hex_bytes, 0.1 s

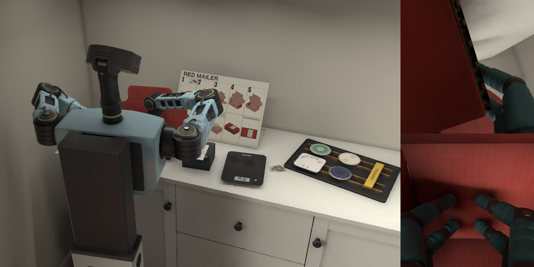R -179 1040 1630, 1 100 0, -99 1 13, 22, tips 19 -21 130, 19 17 129, -19 17 129, -19 -18 130. L -329 988 1659, -4 49 87, -95 -30 12, 4, tips 18 6 129, 19 -14 128, -19 -2 129, -19 5 130. Base. Camera 1056, 1 51 86, 100 -1 0

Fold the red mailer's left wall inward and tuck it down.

800800800800800800C038008008008008008008008008008008008008167F880B7FC80780AFFF8008008008008107F2800800800800800800800800800
